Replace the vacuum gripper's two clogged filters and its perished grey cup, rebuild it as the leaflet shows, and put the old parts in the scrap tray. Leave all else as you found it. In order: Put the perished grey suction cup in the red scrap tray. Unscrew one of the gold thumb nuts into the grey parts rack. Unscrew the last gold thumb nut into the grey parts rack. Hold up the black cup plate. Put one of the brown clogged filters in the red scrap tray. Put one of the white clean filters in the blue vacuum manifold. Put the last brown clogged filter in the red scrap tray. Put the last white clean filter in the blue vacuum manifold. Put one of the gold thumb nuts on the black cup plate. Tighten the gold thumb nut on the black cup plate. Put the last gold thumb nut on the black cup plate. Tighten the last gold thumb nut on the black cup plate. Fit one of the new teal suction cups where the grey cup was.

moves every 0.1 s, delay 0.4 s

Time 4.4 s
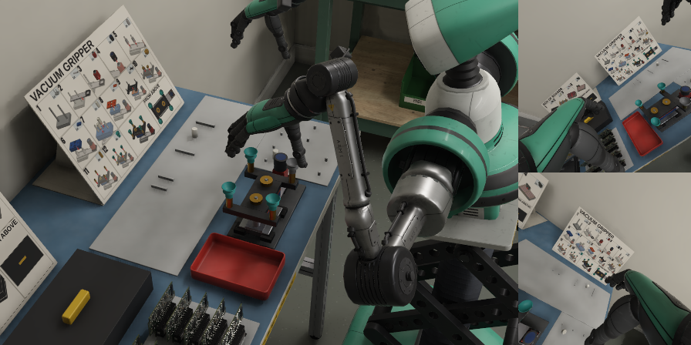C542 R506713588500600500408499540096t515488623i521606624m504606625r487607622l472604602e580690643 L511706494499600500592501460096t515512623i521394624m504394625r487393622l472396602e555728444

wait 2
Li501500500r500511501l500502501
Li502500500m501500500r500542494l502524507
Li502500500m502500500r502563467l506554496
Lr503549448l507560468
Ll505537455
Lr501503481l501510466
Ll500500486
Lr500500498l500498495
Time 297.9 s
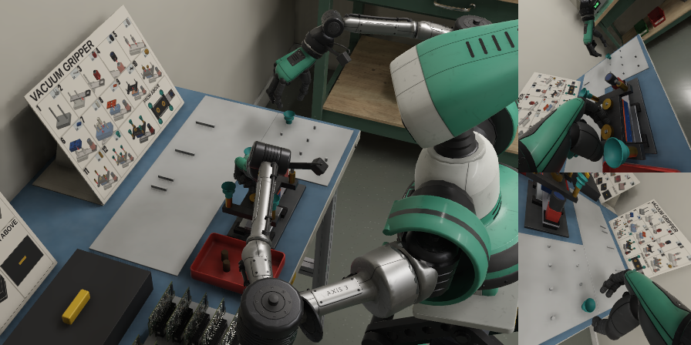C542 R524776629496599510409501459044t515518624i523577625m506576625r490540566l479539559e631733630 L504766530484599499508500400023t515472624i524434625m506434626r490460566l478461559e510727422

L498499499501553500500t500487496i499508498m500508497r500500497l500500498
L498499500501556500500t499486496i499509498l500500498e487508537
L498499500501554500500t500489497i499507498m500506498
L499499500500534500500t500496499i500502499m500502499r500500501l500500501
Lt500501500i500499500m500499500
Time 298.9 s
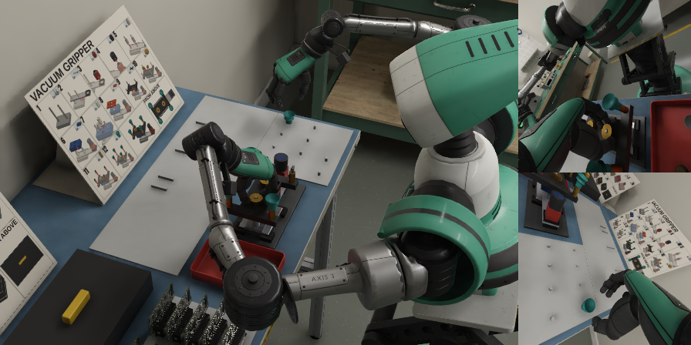C542 R524776629496599510409501459044t515518624i523577625m506576625r490540566l479539559e631733630 L503766530495598517406501467022t517471624i524433625m506435626r491460561l479460556e504734439

L501500500500476500500t499502500r500500502l500500502
L502501500500454500500t499502500e510493463
L503500500500445500500r500500502l500500502
L502500500500445500500
L502500501500448500500r499500502
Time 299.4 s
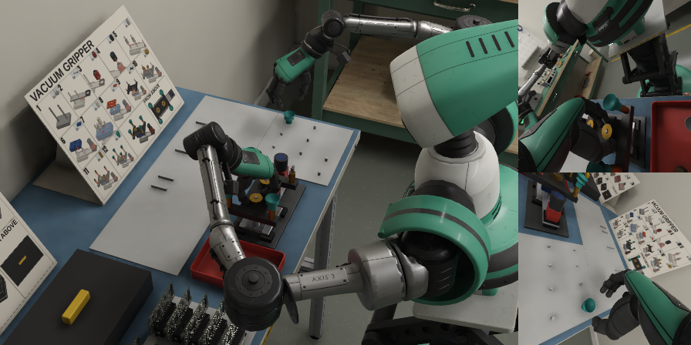C542 R524776629496599510409500459044t515518624i523577625m506576625r490540566l479539559e631733630 L503766530494599516408501461029t516474624i524430626m506430626r491460562l479460556e504734439

L502501502500451500500
L501500502500460501500t499497500i500504500m500505499l501501501e502485497
L500500501500479501500t499496500i500504500
Li500505500m500505500
L500501500500501500500t500497500m500504500
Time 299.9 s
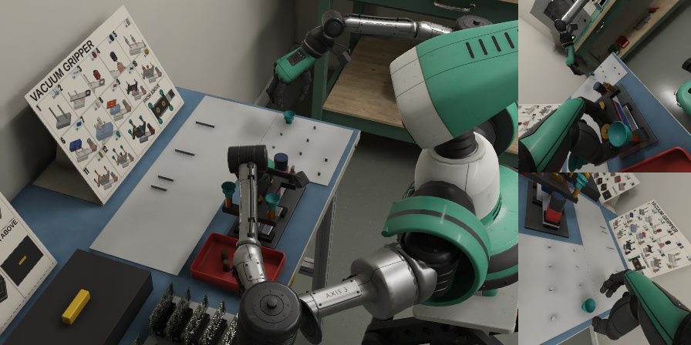C542 R525776629496599510409500459044t515518624i523577625m506576625r490540566l479539559e631733630 L504766530484599503481500402031t516476624i524430625m506429626r490460565l478460559e510729423

L500501499500509500500t501499500i500501500m501500500
L500501498500527500500t501492498i499503499m500502498r500499498l500499498
L500501498500543500500t501486496i499506498m500505497r500500497l500500497
L498500499501552500500t500485496i499507498m500507498l501500497e492522516
L497500499501557499500t500485496i499508498m500508498r500500497l501500497
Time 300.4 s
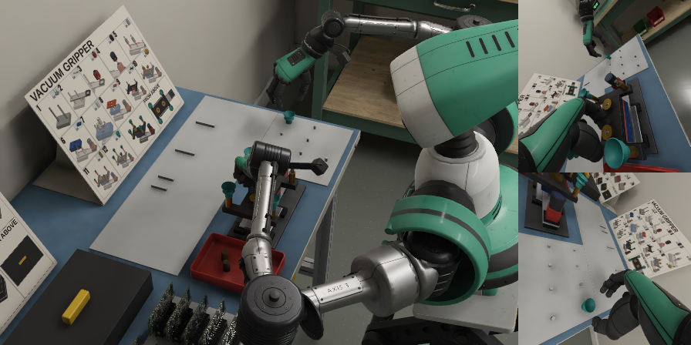C542 R524776629496599510409500459044t515518624i523577625m506576625r490540566l479539559e631733630 L504766530483599499506500400023t515473624i524435625m506435625r490460566l479461560e510726422

L497500500501559499500r500500497
L498499501501557500500t499486496l500500498
L499499501501537500500r500499497l500500498
L499499501500515499500
Lt498486496r500499497l500499498
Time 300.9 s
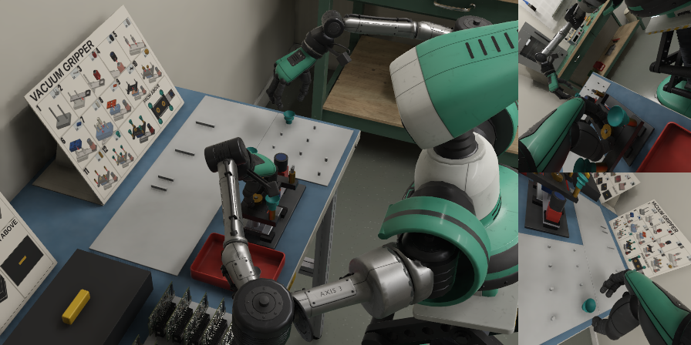C542 R525776629496599510409501459044t515518624i523577625m506576625r490540566l479539559e631733630 L504766529488599512428500430020t516470624i523435625m506435625r490460562l479461556e507734428

hold
hold
Lt498486496r500499499l500499499
hold
hold
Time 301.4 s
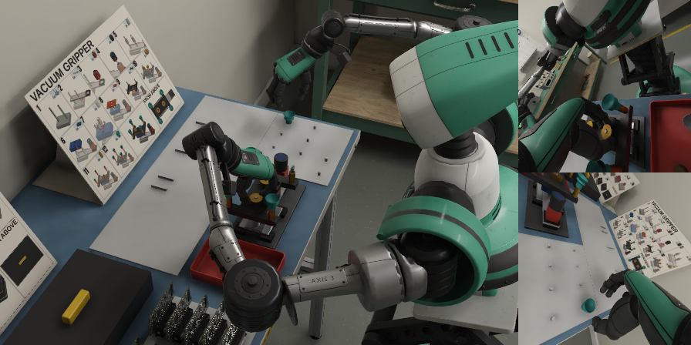C542 R525776629496599510409500459044t515518624i523577625m506576625r490540566l479539559e631733630 L503766530495599516405501468020t516470624i523436625m506435625r490459558l478460553e504736440

Lt498486496r500499499l500499499
hold
hold
hold
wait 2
Lt497487496i500507498r499499500
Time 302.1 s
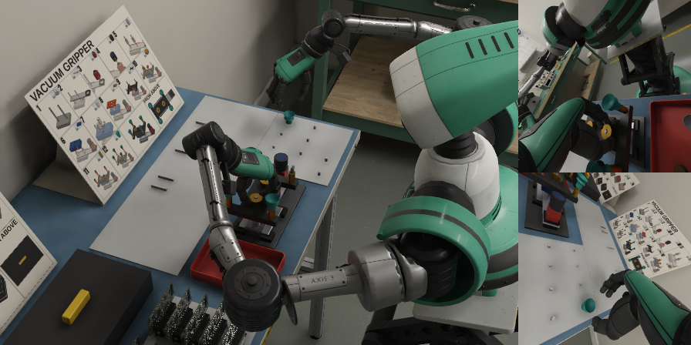C542 R525776629496599510409500459044t515518624i523577625m506576625r490540566l479539559e631733630 L503766530495599516405501468020t516470624i523436625m506435625r490458556l478458551e504736440

Lt499494498i500503499m500504498
L500499501501495501500t501500500i499500500m500500501r500501500
L501500501500475501500t500501500i499499500m500499500r501501500e505495478
L501500501499454500500t500501500i499498500m500498500
L502500500500446500500t500502500i500498500m500498499
L502500500500445500500t500503500i500497500m500497500e513488466
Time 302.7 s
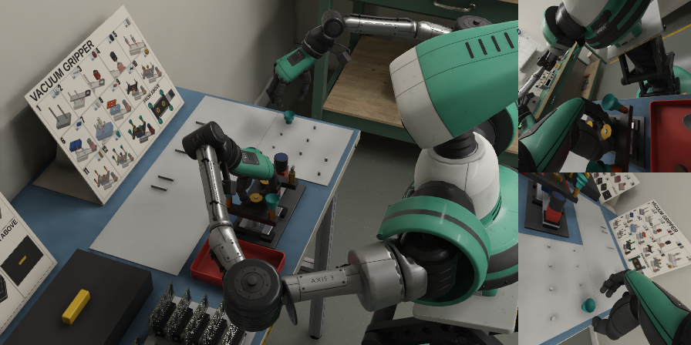C542 R525776629496599510409500459044t515518624i523577625m506576625r490540566l479539559e631733630 L503766530495599516406501467021t516471624i524436625m507435625r490457556l478458551e504736440

L502500501500447500500i500497500
L502500502500450500500i500497500
L501500502501460500500t499496500i500504500m500506499r499502510l501503509
L500500501501480501500i500504500m500506499
Li500504500m500505500
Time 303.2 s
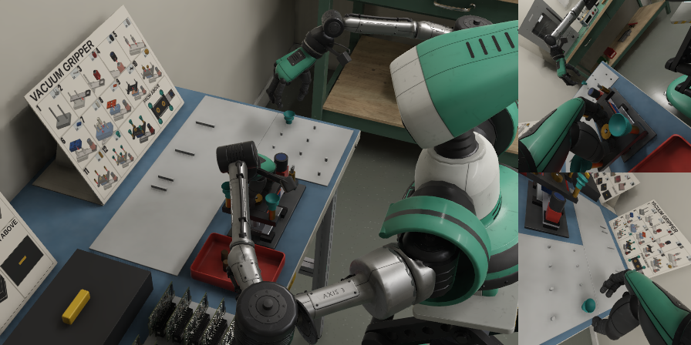C542 R525776629496599510409500459044t515518624i523577625m506576625r490540566l479539559e631733630 L504766530484599505464499407027t516474624i524432625m507431625r491458556l478458551e509732425

L500500499500501500500t501498500i500499500m499500500
L500500499500511500500t501492498i500503499m500503499r500499498l500500499
L500500499500529500500t502486496i499506498m500506497r500500497l501500497
L499500498500543500500t501488496
L499500498500551500500t500491498i499505499m500505498r500500497l501499497e493509515
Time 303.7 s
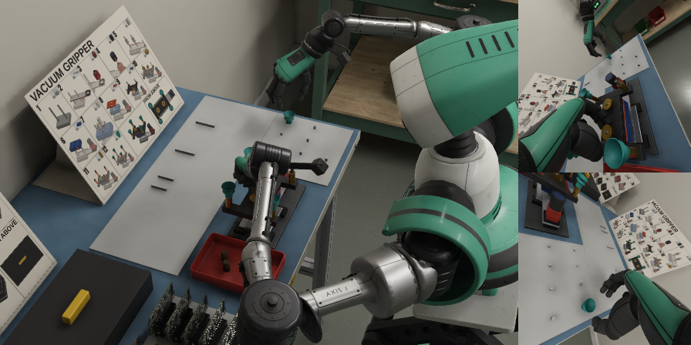C542 R524776629496599510409501459044t515518624i523577625m506576625r490540566l479539559e631733630 L504766530483599499508501400023t515472624i524434625m507435626r490460566l479461559e510728423

L499500499501555500500t499489497i499507499m500506498r500500497
L498500499501557500500t498488496i499508498m500507497l500500498
L498499500501555500500r500499497l500500498e487506544
L499499500500537500500t496488496l500500498
L500499500500515500500r500499497l500499498
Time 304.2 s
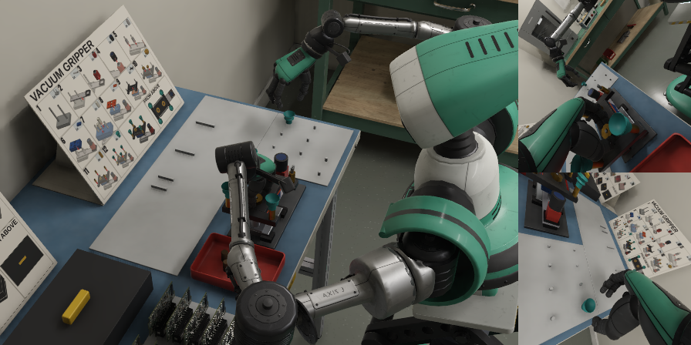C542 R524776629496599510409501459044t515518624i523577625m506576625r490540566l479539559e631733630 L503766530486599509444500417020t517469624i523434625m506435625r490460562l479460556e509732425

hold
hold
Lt493488496r500499499l500499499
hold
hold
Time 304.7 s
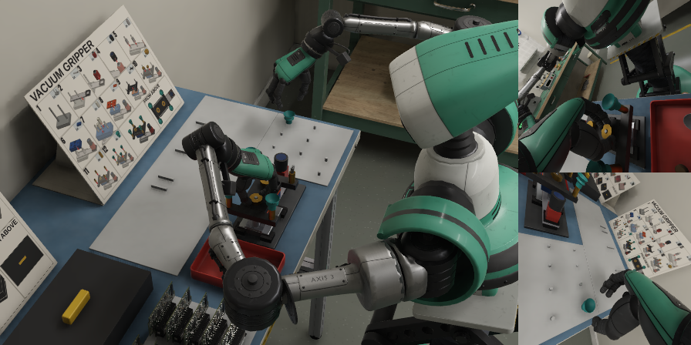C542 R524776629496599510409501459044t515518624i523577625m506576625r490540566l479539559e631733630 L503766530496598517405501468019t519469623i523435625m506435625r490459558l478460553e504735440

L499499501r500499499
hold
Lt492489496l500500499
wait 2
L500499501500499500500t496494498i500503499m500504498
L500499502500495500500t500499500i500501500m500501500
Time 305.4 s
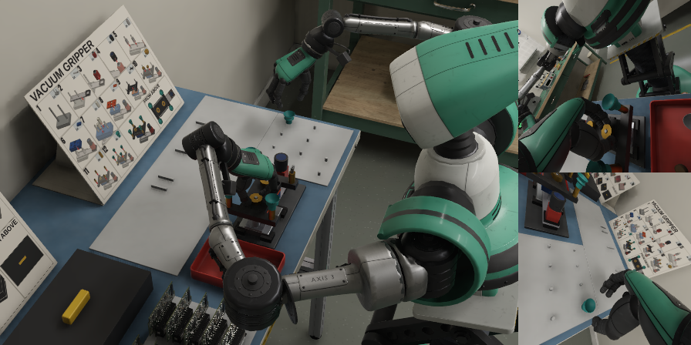C542 R525776629496599510409500459044t515518624i523577625m506576625r490540566l479539559e631733630 L503766530495598517405501468019t518469623i523435625m506435625r490457556l478459551e504735440

L500500501500475501500t501500500i500499500m500499500
L501500501499454501500t500501500i500498500m500498500e510493462
L502500500500446500500t500501500i499498500m500498500
L502500500500445500500t500502500m500498500
L502500501500447500500i500499500
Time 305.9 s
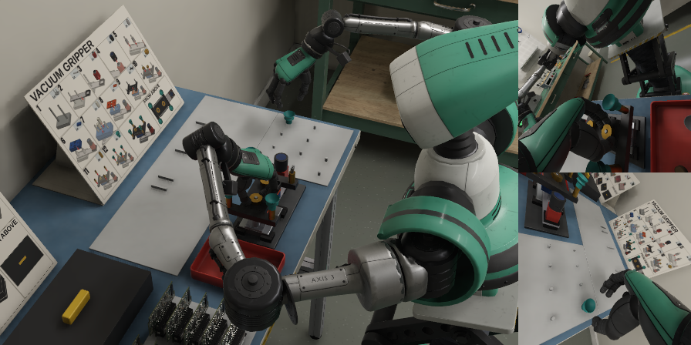C542 R524776629496599510409501459044t515518624i523577625m506576625r490540566l479539559e631733630 L503766530495599516406501465021t518470624i524435625m506435625r490457556l478459551e504735440

L502500502500449500500
L502500502501460501500t498497500i501499500m500504500r500503510l501502509e502486497
L501500501501480501500t498497501
Lt498502500m500504500r500501508
L500500500500501500500t500497499i500501500m500500499r500500502
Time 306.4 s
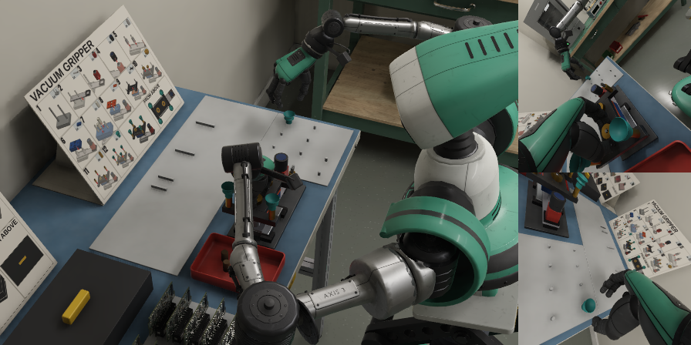C542 R525776629496599510409500459044t515518624i523577625m506576625r490540566l479539559e631733630 L503766530484599504472499404026t517473624i523432625m506432625r490457556l478459551e509730423

L500500499500511500500t501491498i499504500m500502499r500499498l500500498
L500500498500529500500t501489497i499505499m500503498r500500497l501500497
L499500498500544500500t500492498i499503499m500502499r500500497
L499500499501550500500t499492498i500503499m500504499r500500497l501499498
L499499500501553500500t498494498i500504499r500500497l500500498
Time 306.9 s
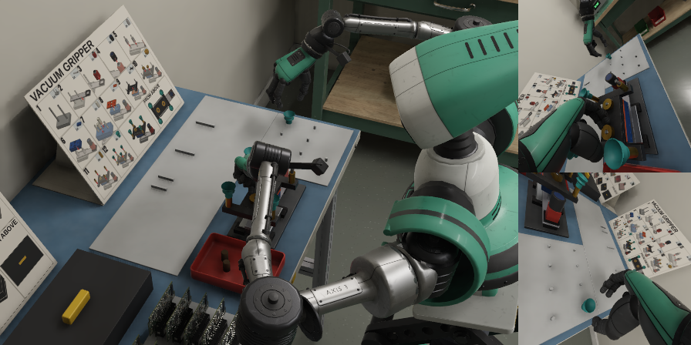C542 R524776629496599510409501459044t515518624i523577625m506576625r490540566l479539559e631733630 L504766530483599499507501400025t515473624i524432625m506435625r490460566l479461559e510727423

L498499500501555500500t497492498i500504499m500506498r500500497l500500498e487508536
L497499501501556500500t494491497m500506497r500500497l500500498
L498499502500539500500t493489497i499505499m500507497l500499498
L499499502500516500500t491490497r500499497l500499498
Lt489489497m500506498l500499498
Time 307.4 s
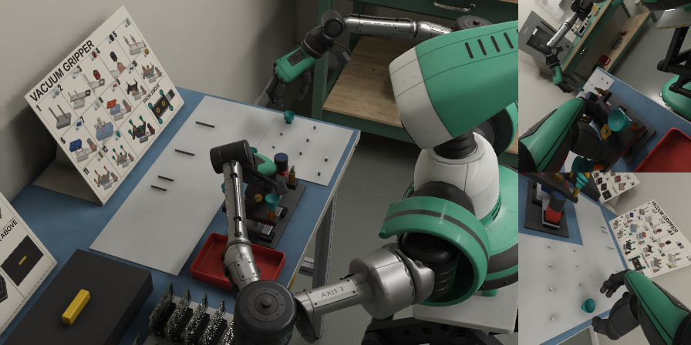C542 R525776629496599511409501459044t515518624i523577625m506576625r490540566l479539559e631733630 L504766530487598511437500423020t519469623i523434624m506435625r490460561l479460556e507733427

Lt494489497m500505498
Lt496490497i500505499m500504498r499499499
Lt500496499i500502500m500502499r500499500
L500500500499498500500t501500500i500499500m500499500r500500501l500500501
L501500500499480500500t501501500m500499500
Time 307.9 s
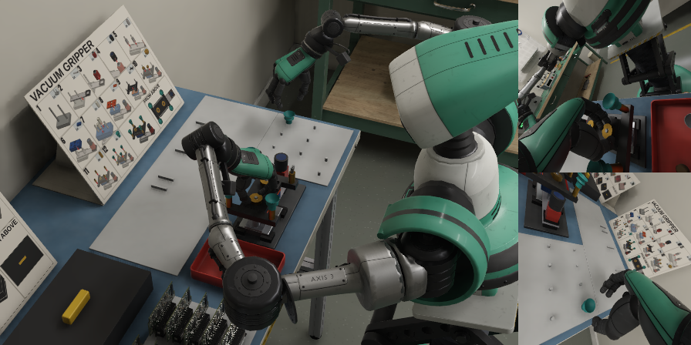C542 R524776629496599510409501459044t515518624i523577625m506576625r490540566l479539559e631733630 L503766530495598517405501468020t516469624i523433625m506436624r490459557l479459552e504735440

L502500500499457501500t500502500i500498500m500498500e510493463
L503500499500446501500t500502500i500498500m500497500
L503499499500445500500i500497500m500498500
L502500501500448500500i500499500
L501500502500450500500i500501500e506485487
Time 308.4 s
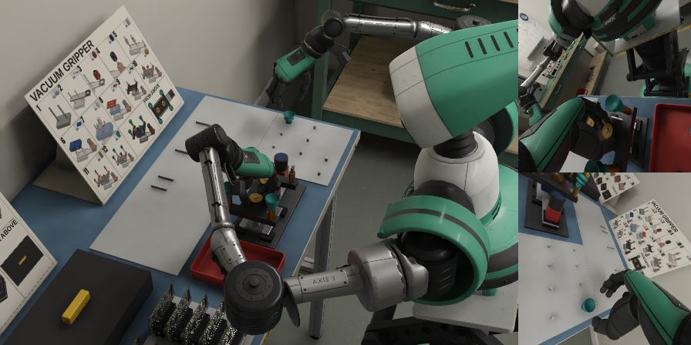C542 R524776629496599510409500459044t515518624i523577625m506576625r490540566l479539559e631733630 L503767530492599514414500448023t516471624i524432625m505435625r490459558l478459552e504735437

L501500502501456500500t499498501m501502501r500501508l501502507
L501500501501475501500t499501501i500503501m501503501
Lt499501500i500503500m501504500
L500500500500500500500i500504501
L500500499500506500500t500494499i500501500m500502499
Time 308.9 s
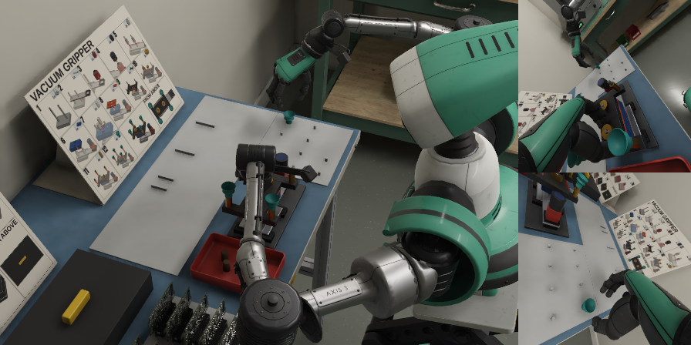C542 R525776629496599510409501459044t515518624i523577625m506576625r490540566l479539559e631733630 L504766530484599501494500400026t516473624i524431625m506433625r490459558l478459553e510728423

L500500498500524500500t501488497i499503499m499504498r500500498l500500498
L499500498500540500500t501484496i499505498m499506497r500500497
L498500499501550500500t500485496i499506498m500508497l501500497e494518513
L499500500501556500500t499489497m500506498r500500497
L500500499501558500500t498490497i500509497r500500497l501499498
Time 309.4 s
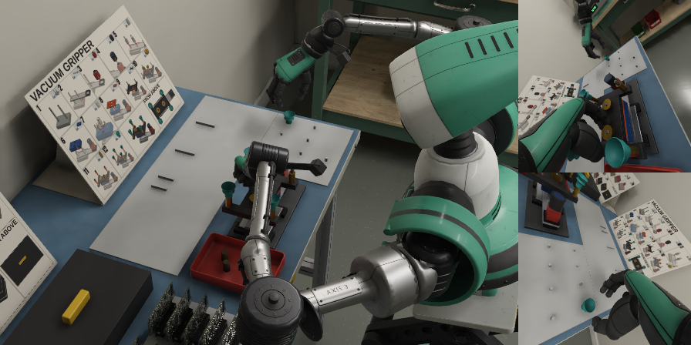C542 R525776629496599510409500459044t515518624i523577625m506576625r490540566l479539559e631733630 L504766530483599500500500400023t515473624i524435626m507436625r490460565l479461559e510727422

L500499499501558500500t496489497i500510497l500500498
L500499499500542500500t494487496i499511497m501505498r500500497l500500498
L501499499500519500500t493487496l500500498
Lr500499497l500499498
Lt491486496l500499498
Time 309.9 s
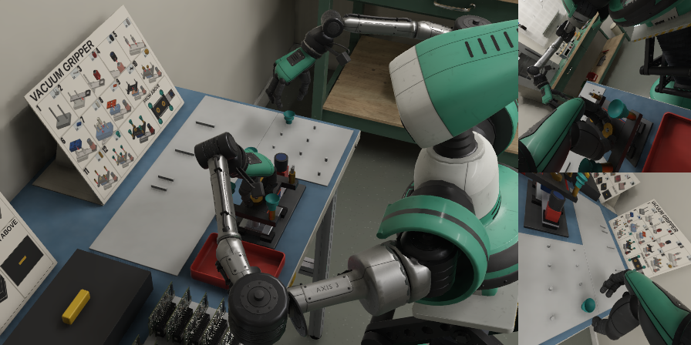C542 R524776629496599510409501459044t515518624i523577625m506576625r490540566l479539559e631733630 L503766530491598515418501443018t520469624i524433625m505438625r491460561l480460555e506735431

Lt493488496i499509498m501504498
Lt496494498i499504499m500502499r499500500
L501499498500499501500t501500500i500499500m500499500r500501501l500501501
L502499498499482501500t500501500
L503500498499460501500t494502501m502498501r500500505l500501505e509493464
L502500498500463500500t494496499i499503499m501502499r499500508l500501506
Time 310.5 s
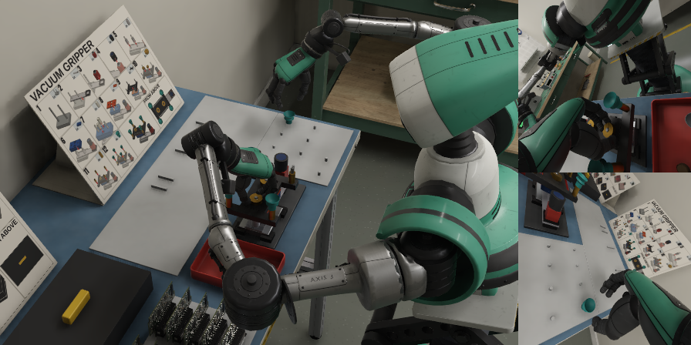C542 R524776629496599510409501459044t515518624i523577625m506576625r490540566l479539559e631733630 L503766531495598517405501467018t520469624i524433625m505439625r491459557l479459552e504736441

L501499499t498488497i499505499m501505498r499499504l500500503
L500500500t501482494i499508498m500509496r500499498l501499498
L500500500500501501500t502483495r500500497
L500499499501517501500t501484495r500500497
L499499499501539500500t501488497i499505499m500507498r500500497l500499498
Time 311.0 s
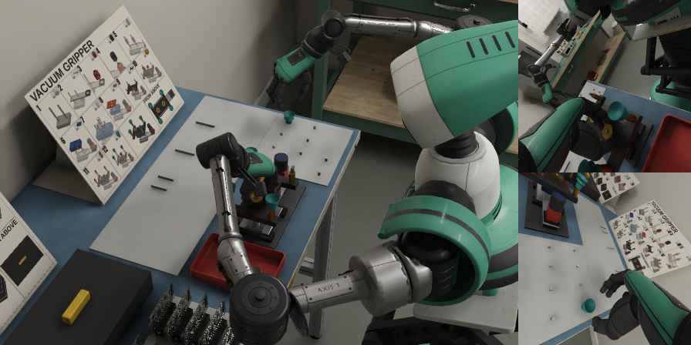C542 R525775629496599510409500459044t515518624i523577625m506576625r490540566l479539559e631733630 L504766530489599513427501432021t516471624i524433625m506437625r490460564l478461558e506734431

L499499500500536500500t499489497l500500498
L500499500500517500500m500506498l500500498
L501499498t496496499i500503499m500501499l501500500
Lt497500500i500501500m500498500r500500501l500500501
Lt497501500i500499500m501498500
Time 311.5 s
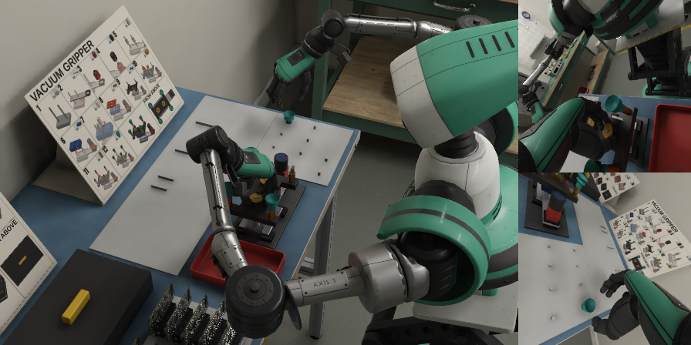C542 R525776629496599510409501459044t515518624i523577625m506576625r490540566l479539559e631733630 L503766531494598517408501461019t521469624i524433625m506438625r490459559l479460554e505736437

Lt497502500i500498500m501498500r500500501l500500501
Lt498502500i500497500m500498499
Lt499504500i500496500m500497499
Lt497506500m500493499r500500502l501501502
Lt497505500i500499500m500495500l500501504
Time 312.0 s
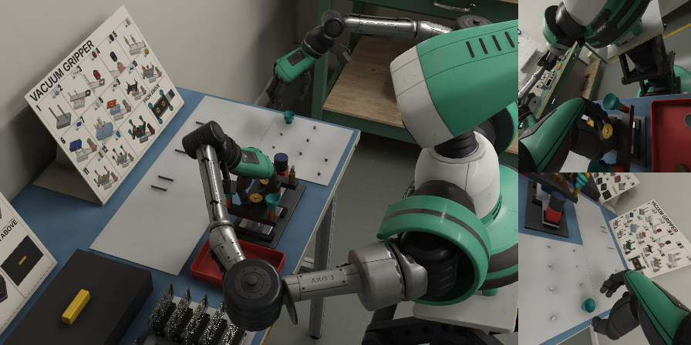C542 R525776629496599510409500459044t515518624i523577625m506576625r490540566l479539559e631733630 L503766530495598517405501468022t521471624i524432625m506435626r490460559l478460554e504736441

Lt497503500r500500502
Lt498501500r500500502l500500503
Lt498501500r500500502
Lt498501500r500500502
Lt498501500r500500502
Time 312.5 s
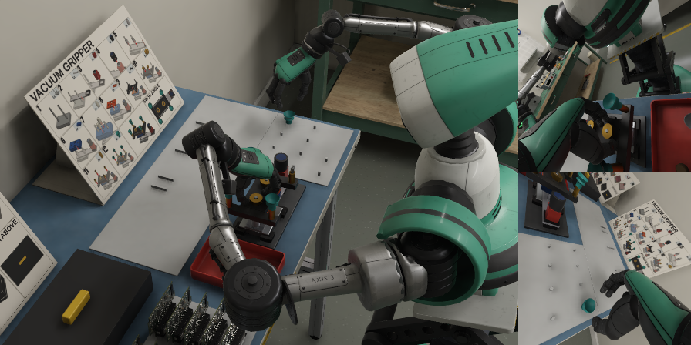C542 R525776629496599510409500459044t515518624i523577625m506576625r490540566l479539559e631733630 L503766530495598517405501468033t517477624i524428625m506429625r490460562l479461557e504736440

Lt497501500r500500502
Ll500500501
R500503499 L500493500
R501508498 L499484500e499490502
R502515497 L498472499500499500500e499485502
R502521497 L497463496499496500500t499502501e500483499
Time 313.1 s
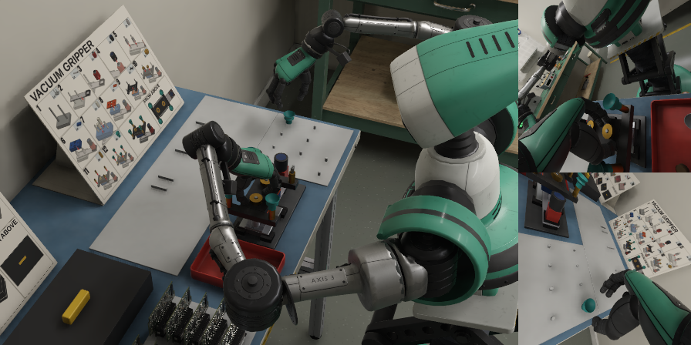C542 R525776629496599510409500459044t515518624i523577625m506576625r490540566l479539559e631733630 L503766530495598517405501468034t515477624i524429625m506429625r490460565l479461559e504736440

R501522498 L495465491499490500500t500502501
R501521499500501500500 L491476485500484500500t501500500
R500516499 L487487480500478500500
R500511499 L484495476500473500500
R500505499 L483499474500471500500
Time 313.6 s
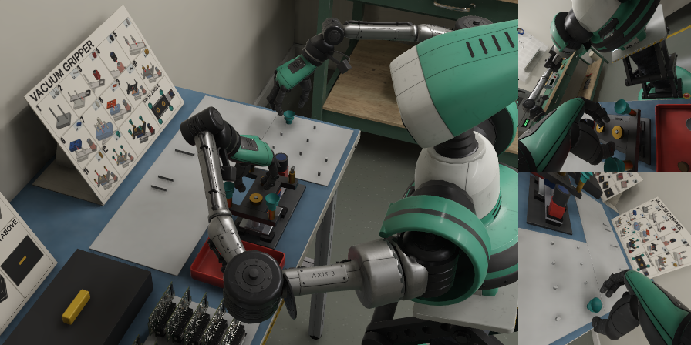C542 R525782628496599510409500459044t515518624i523577625m506576625r490540566l479539559e632733630 L503755529494598517406501465035t513478624i524429625m506429625r490460566l478461560e504731441

L483500474500471500500t501500500e517497462
R501501500 L483500475500471500500e518496466
L483501475500471500500e519497469
L483501475500471500500
Ri501499500 L483502474499470500500
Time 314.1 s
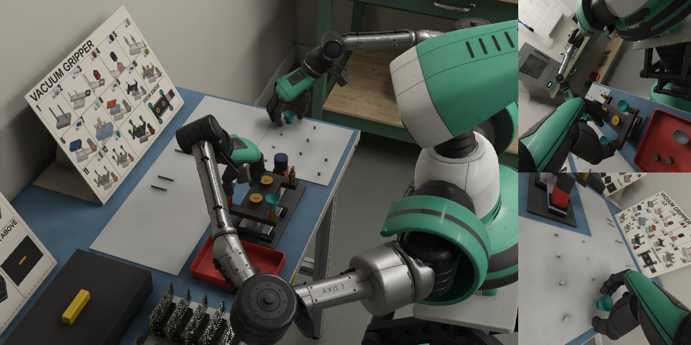C542 R525789628496599510409500459044t515518624i523576625m506576625r490540566l479539559e632734630 L495748518488598513429500429035t514478624i524429625m506429625r490460566l478461560e509729425

L483503475499470500500
Ri501499501 L483503476500471500500
L486502480500477500500
L490501486500484500500
L494501493499491500500
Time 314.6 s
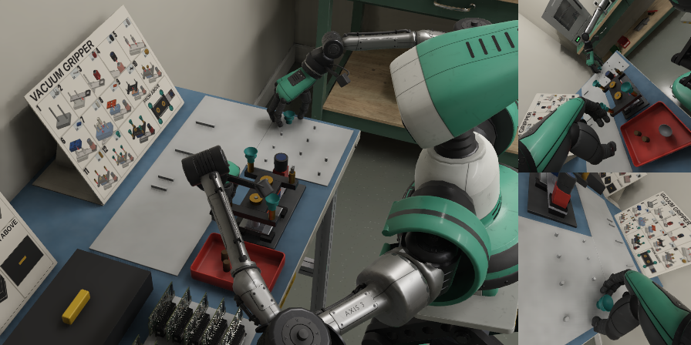C542 R525789627496599510409500460044t515517624i523577625m506576625r490540566l479539559e632734630 L486749504483599504478500403035t515478624i524429625m506429625r490460566l478461560e519728408

L498500497499496500500
L500500500
hold
hold
Ri500500499
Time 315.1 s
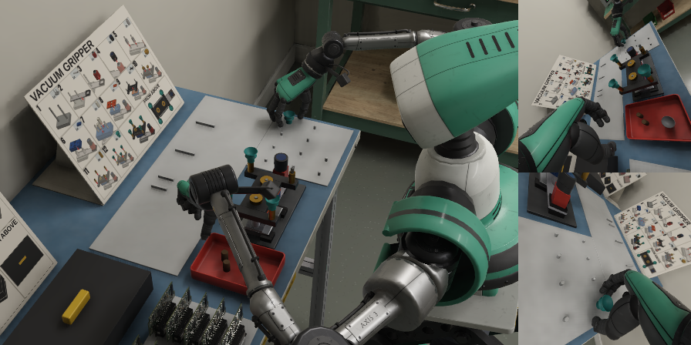C542 R525789627495599510409500460044t515517624i524576626m506576625r490540566l479539559e632734630 L479750494483599498515500401035t515478624i524429625m506429625r490460566l478461560e526728401

Rt500503500i500494499m500496500
Rt500509501i500488500m500491500
Rt500511500m500488500
Rt500511500i500488500m500488500
Rt500511500i500493500m500489500
Rt500509500i500493499m500495500
Rt500503500m500496500
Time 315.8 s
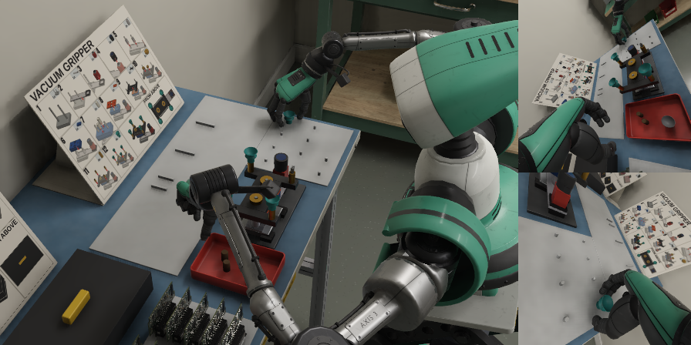C542 R525789627495599510409500460036t515521624i524571625m506572625r490540566l479539559e632734630 L479750494483599497516500401035t515478624i524429625m506429625r490460566l478461560e526728401

Rt500503498i499495498m500497498
Rt501512495i498492497m500492496r500500497l500500498
Rt502521492i498490497m499490495
R501499500i498490497m499490495r500500497l501500497
R501496500r500500497
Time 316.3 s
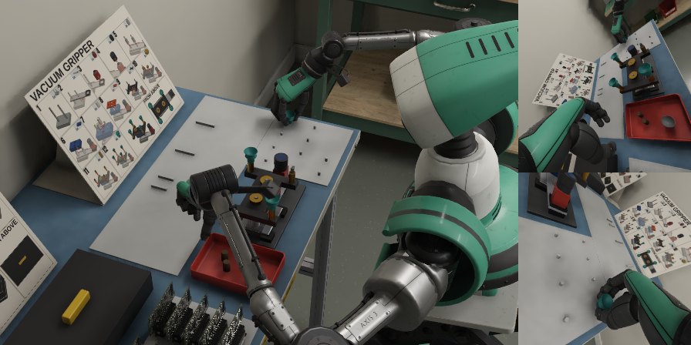C542 R525789627496599510409500460012t515533625i525560626m506559626r490540566l479539559e632734630 L479750494483599497516500401035t515478624i524429625m506429625r490460566l478461560e526728401

R500491500i498489496m500490495l501501498
R500482500r500500497l500500498
R500477500r500500497l500500498
R500480500
R500487500t501514495i498493498m500493497r499501497l500501498
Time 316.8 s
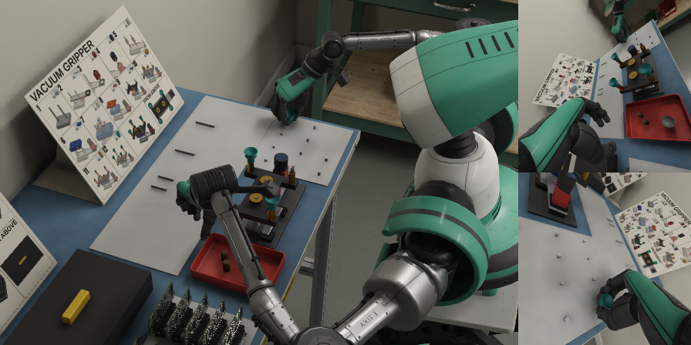C542 R525789627496599510409501459006t516537623i524558625m505557624r491540562l479539556e632734630 L479750494484599497516500401035t515478624i524429625m506429625r490460566l478461560e526728401

R500494500t501511496i498495498m500494498l500501498
Rl500501498
R500499500i499494498r500501499
Rl500501499
hold
